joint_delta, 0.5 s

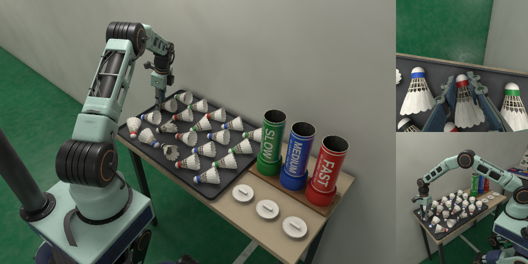R joints -22 59 2 67 13 53 91, 594 304 37, -5 20 -98, 97 25 0, 25. Torso joints 280. Camera -214 -517 845, 60 46 -66, 56 -82 -6

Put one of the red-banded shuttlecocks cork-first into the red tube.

R500439495505498556510496
